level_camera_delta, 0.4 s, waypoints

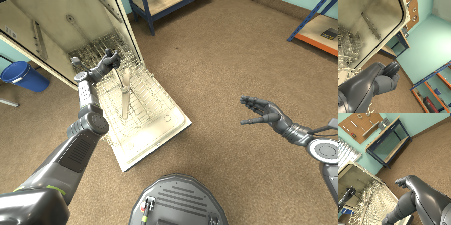R 248 425 190, -93 24 28, 32 15 94, 96, tips 15 -12 123, 21 106 124, 4 106 125, -13 107 122, -28 104 102. L -292 403 515, 98 7 18, 18 0 -98, 0, tips 36 -76 94, 20 -41 68, 6 -38 66, -9 -36 57, -27 -32 57. Camera 800, -10 91 41, 99 11 0

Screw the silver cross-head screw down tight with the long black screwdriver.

R500500500500500500500t500500500i500500500m500500500r500500500l500500500 L470500540500439499500t497493493i500500493m499498495r499494504l501501500
